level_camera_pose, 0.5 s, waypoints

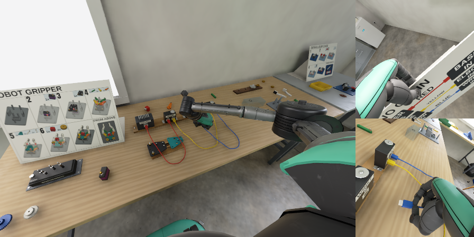R 139 494 464, -2 98 18, 97 -2 23, 0, tips 15 39 106, 20 51 108, 7 44 66, -10 42 59, -22 41 53. L -604 153 -254, 15 99 -1, 98 -15 -8, 0, tips 14 -38 124, 17 -51 125, 4 -51 124, -13 -48 122, -27 -53 109. Base. Camera 534, 2 69 72, 100 -3 0
R535623366498598518597498523000t500500500i500500500m500500500r500500500l500500500 L349538186515599499598485492000t500500500i500500500m500500500r500500500l500500500 B500500500

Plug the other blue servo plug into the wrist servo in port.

R530626377498599511599501512000t503504498i500496497l500500501 L349538187t503480492i503516493m500502499r501502499
